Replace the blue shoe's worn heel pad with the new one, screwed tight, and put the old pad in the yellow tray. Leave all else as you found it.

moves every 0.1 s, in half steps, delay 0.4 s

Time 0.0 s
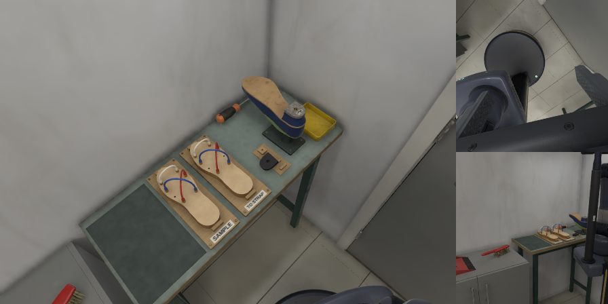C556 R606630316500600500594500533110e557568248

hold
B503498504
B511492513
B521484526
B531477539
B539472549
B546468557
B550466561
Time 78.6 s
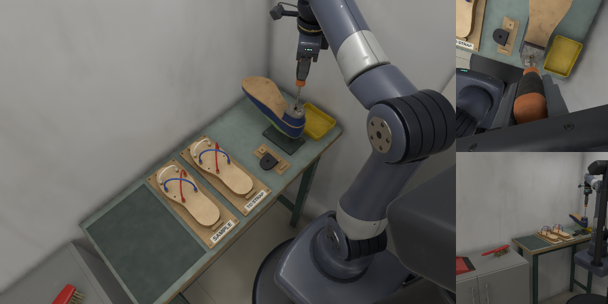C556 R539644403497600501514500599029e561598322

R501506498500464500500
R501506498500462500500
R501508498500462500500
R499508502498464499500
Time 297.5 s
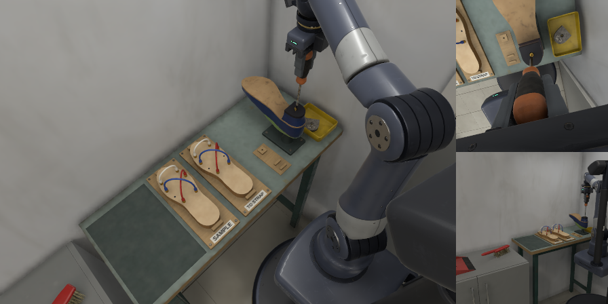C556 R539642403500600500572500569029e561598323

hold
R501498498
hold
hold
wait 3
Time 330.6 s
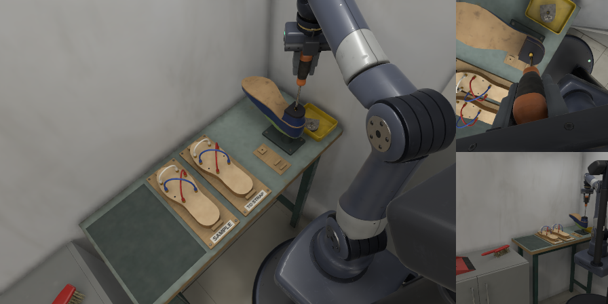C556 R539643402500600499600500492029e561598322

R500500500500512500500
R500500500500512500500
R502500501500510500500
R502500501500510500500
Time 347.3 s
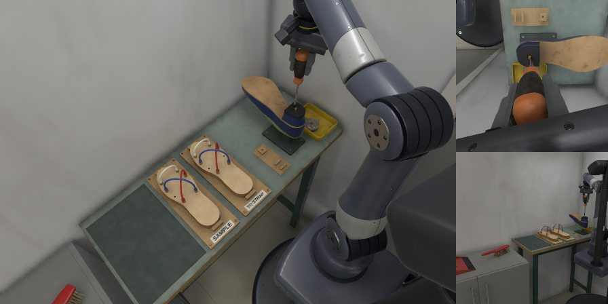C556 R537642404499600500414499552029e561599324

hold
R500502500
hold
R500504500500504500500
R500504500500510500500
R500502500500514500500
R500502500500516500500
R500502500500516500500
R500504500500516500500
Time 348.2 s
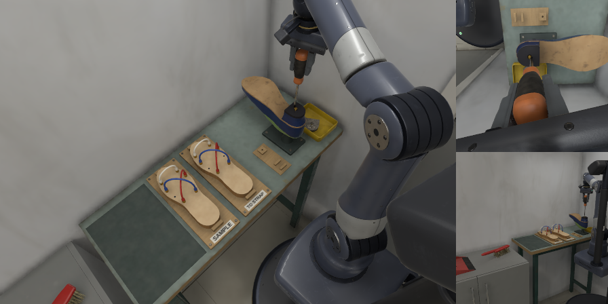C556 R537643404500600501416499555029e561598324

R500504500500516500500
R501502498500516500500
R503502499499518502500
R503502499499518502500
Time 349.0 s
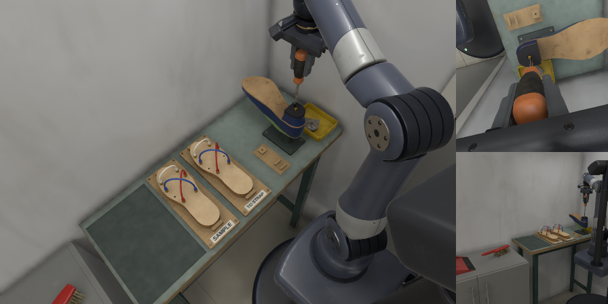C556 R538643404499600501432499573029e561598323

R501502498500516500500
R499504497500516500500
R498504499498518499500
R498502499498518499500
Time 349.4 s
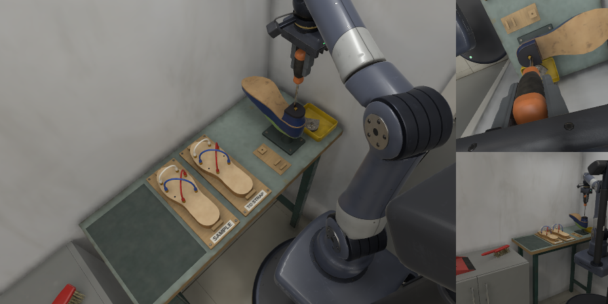C556 R538643404500600501441499581029e561598323

R500502500497516501500
R501502498499516502500
R503502499499516502500
R499504497500516500500
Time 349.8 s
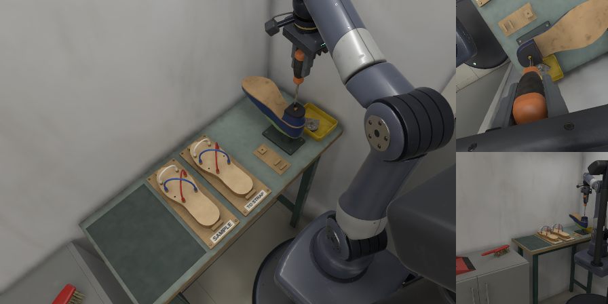C556 R537643404501600501452499588029e561598323

R499504497500516500500
R497502501498516499500
R502502501497516501500
R503502499499516502500
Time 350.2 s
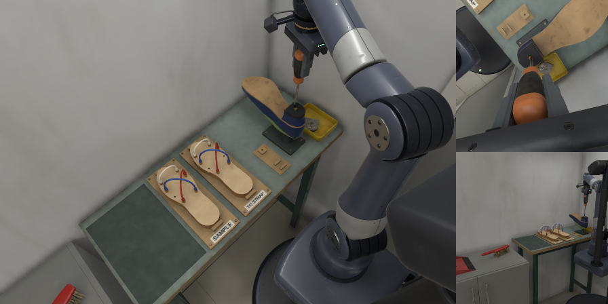C556 R538643404500600501463499593029e561598323

R503502499499516502500
R499504497500516500500
R499502497500518500500
R498502499498518499500
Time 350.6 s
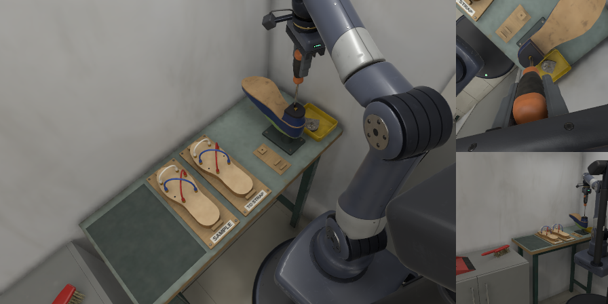C556 R538643404500600501474499597029e561598323

R502502501497516501500
R503502499499516502500
R499504497500516500500
R498502499498516499500
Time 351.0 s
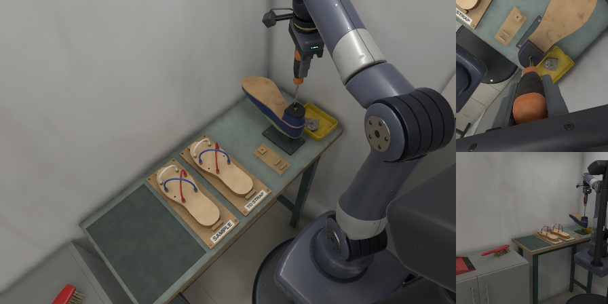C556 R537643404501600502485498599029e561598323

R502502501497516501500
R501502498499516502500
R499504497500516500500
R498504499498516499500
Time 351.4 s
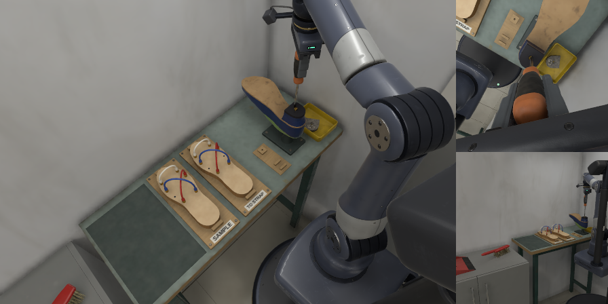C556 R537643404501600501499499600029e561598323

R500502500497516501500
R501502498499516502500
R503502499499516502500
R502504501497516501500
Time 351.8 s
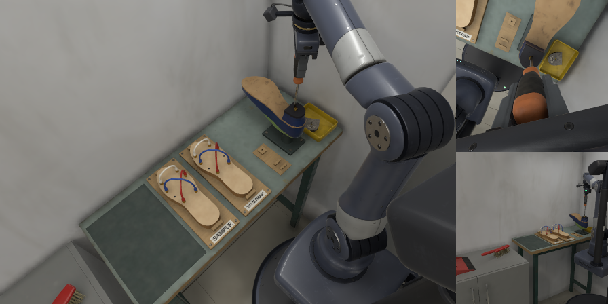C556 R537643404501600501511499599029e561598323

R498502499498516499500
R499502497500516500500
R499504497500516500500
R501504498499516502500
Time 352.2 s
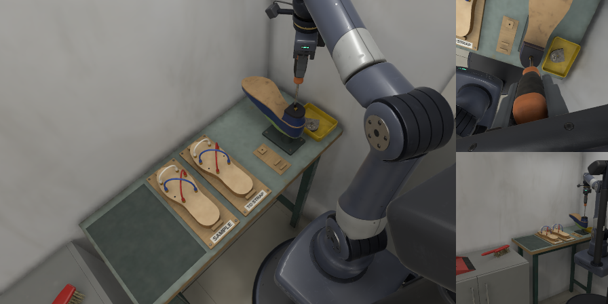C556 R538643404500600501521499598029e561598323

R500502500497516501500
R500502500497516501500
R500502500497516501500
R501504498499516502500
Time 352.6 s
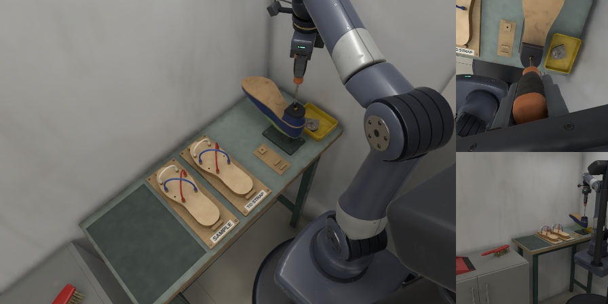C556 R538643404501600501533498594029e561598323

R499502497500516500500
R499502497500516500500
R500504500497516501500
R500502500497516501500
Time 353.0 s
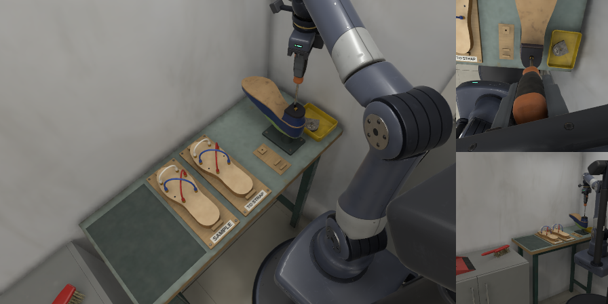C556 R538643404501600501545499589029e561598324

R501502498499516502500
R501504498499516502500
R500502500497516501500
R500502500497516501500
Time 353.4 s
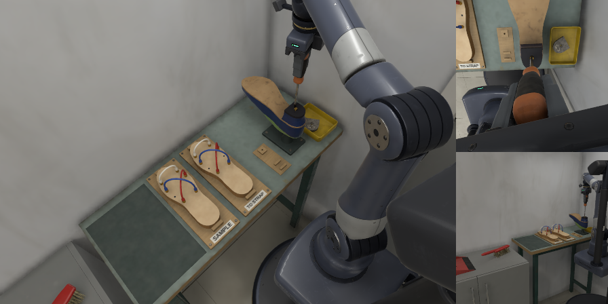C556 R538643404501600501556499583029e561599324

R497502496500516500500
R497504496500516500500
R500504500497514501500
hold
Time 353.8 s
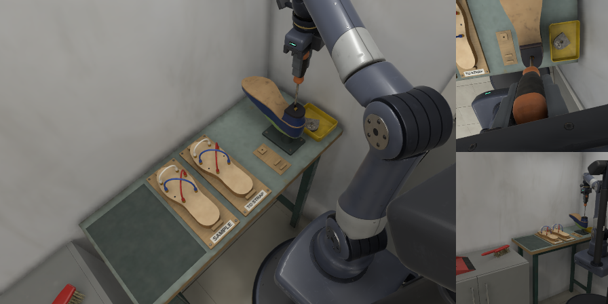C556 R538643404501600501566499576029e561599324

hold
hold
R500498500500500500500
hold
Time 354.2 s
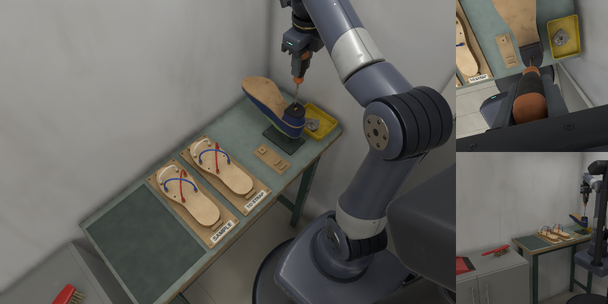C556 R538643404501600501572499569029e561599324

R503496499499500502500
hold
hold
R500498500
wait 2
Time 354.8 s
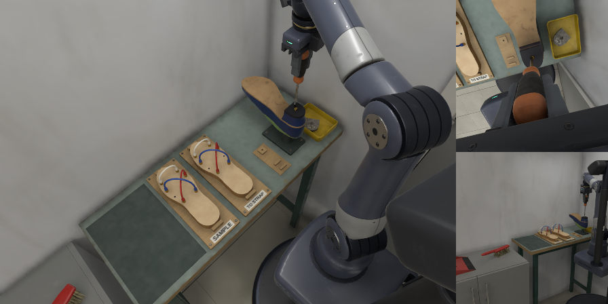C556 R538642404501600500572499569029e561599324

R500498500500516500500
R500498500500544500500
R500498500500562500500
R500498500500566500500
R500500500500552500500
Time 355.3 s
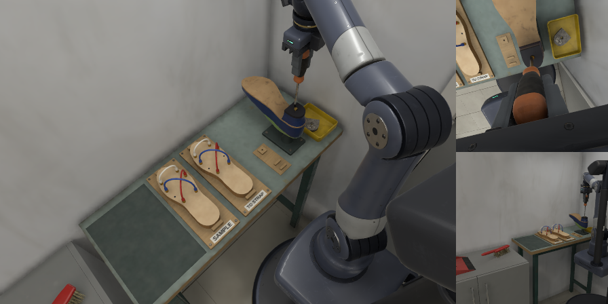C556 R538642404501600500576499565029e560599324

R501500498500526500500
hold
hold
hold
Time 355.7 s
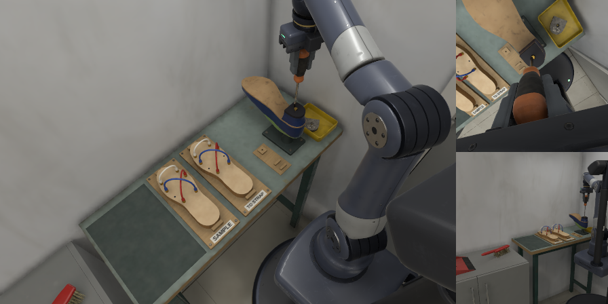C556 R538642404501600500597499526029e560599325

hold
hold
hold
hold
hold
R500498500
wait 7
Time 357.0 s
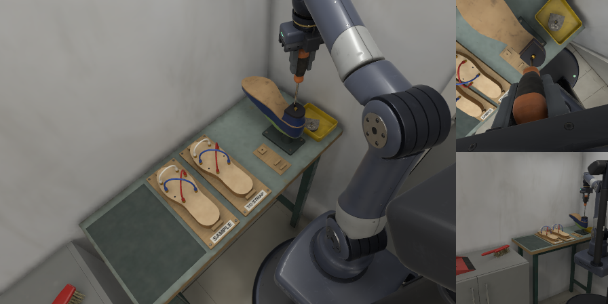C556 R538642404501600500597499524029e560599324

R501500498
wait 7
R503500499
R503502499
R500504500
R500504500
R500504500
R500506500
hold
R500504500
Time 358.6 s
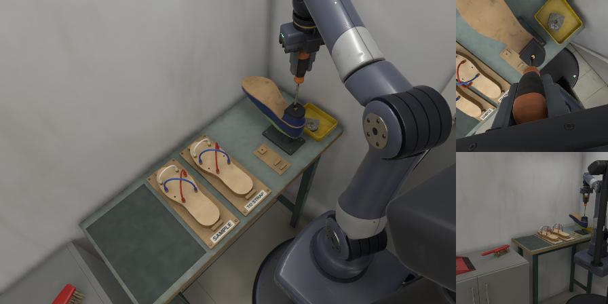C556 R538643404501600500597499524029e560599324

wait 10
R502500501
hold
hold
hold
hold
R500492500
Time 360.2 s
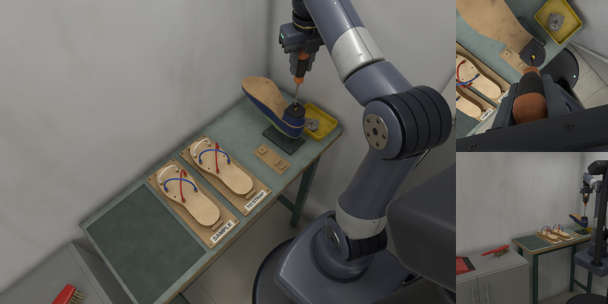C556 R538643404501600500597499524029e560599324

R500486500
R504490493502500501500
R507496490502494501500
R509498491502458501500
R505498498500422500500
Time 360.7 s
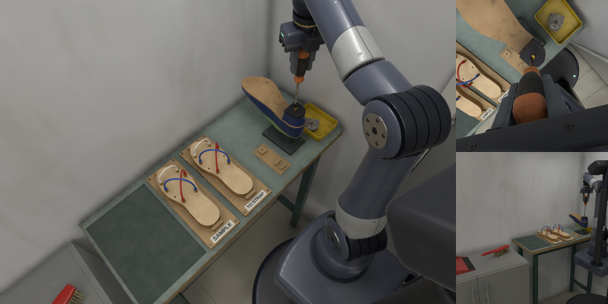C556 R538641404501600500597499524029e560599325

R501498503498406499500
R501500503498402499500
R503500499500404500500
R503498499500402500500
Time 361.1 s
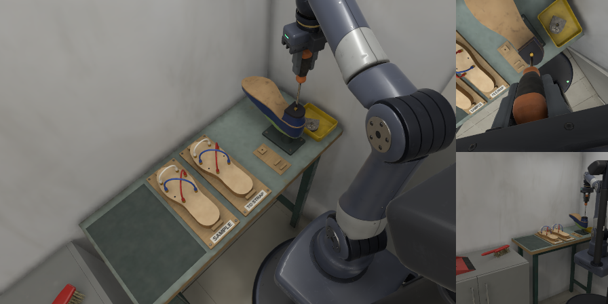C556 R539641402500600501586499552029e561598322

R502498501500402500500
R501500503500402500500
R501500503500402500500
R501500503500402500500
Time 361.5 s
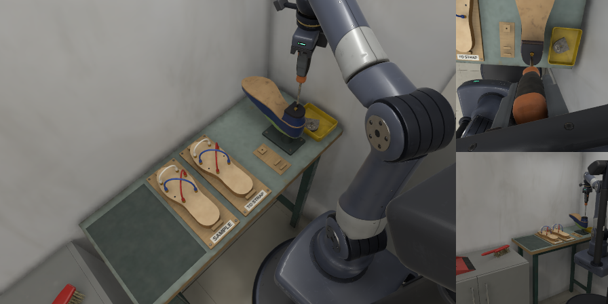C556 R539641403500600500528500596029e561598323

R499500502500402500500
R498500504500402500500
R498498504500402500500
R499498502500410500500
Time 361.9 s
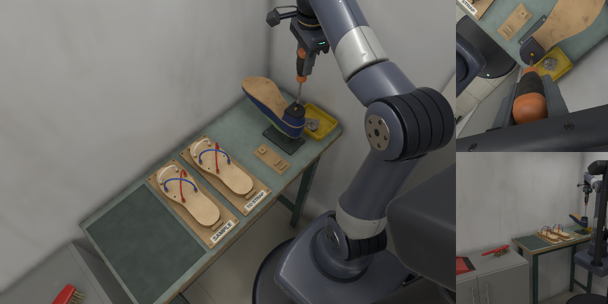C556 R539641403500600500455500589029e561598323

R500498500500442500500
R500500500500478500500
hold
hold
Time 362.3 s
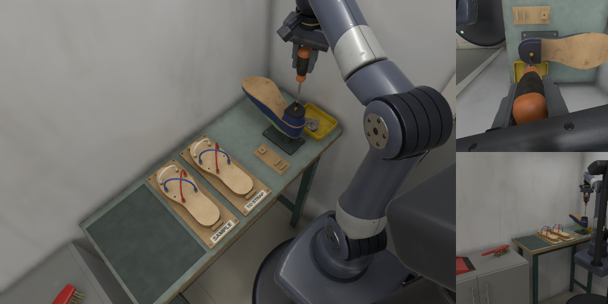C556 R539641404500600500407500537029e561599324

R501500498
R501506498
R501514498
R500518500
R500516500500504500500
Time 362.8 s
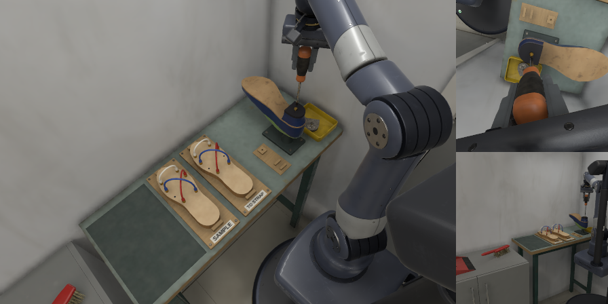C556 R539641404500600500404500528029e561599324

R500516500500520500500
R500514500500536500500
R500510500500544500500
R504510500499546502500
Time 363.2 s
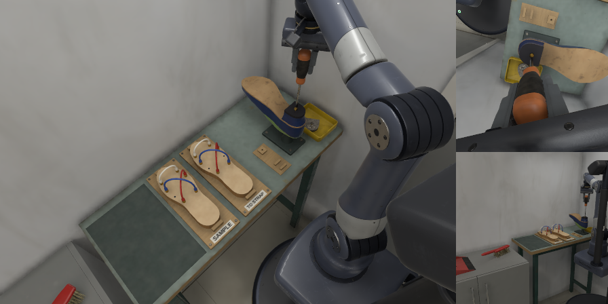C556 R539643403500600500404500528029e561598323

R504508500499548502500
R502508501498550499500
R503508499498566499500
R503508499498582499500
